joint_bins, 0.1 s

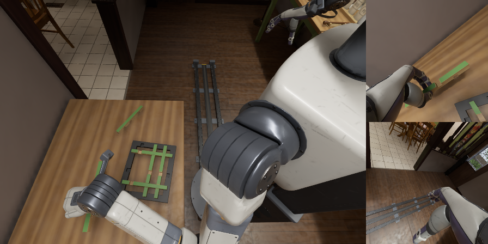R joints 8 145 -53 133 60 6 59, 337 -465 279, 0 0 -100, 100 0 0, 96, tips 15 -12 123, 21 106 124, 4 106 125, -13 107 122, -28 104 102. L joints -25 20 45 131 18 -88 26, 294 527 125, 0 0 -100, -64 -76 0, 8, tips 16 -37 123, 23 -60 125, 5 -60 124, -10 -43 56, -22 -41 51. Torso joints 744. Base. Camera 64 362 733, 38 -35 -86, -64 -76 3

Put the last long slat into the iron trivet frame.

128 128 128 128 128 128 128 255 128 128 128 128 128 128 128 128 128 128 128 128 128 128 128 128 129 129 128 129 127 128 0 128 128 128 128 128 128 128 128 128 128 128 128 128 128 128 128 128 128 128
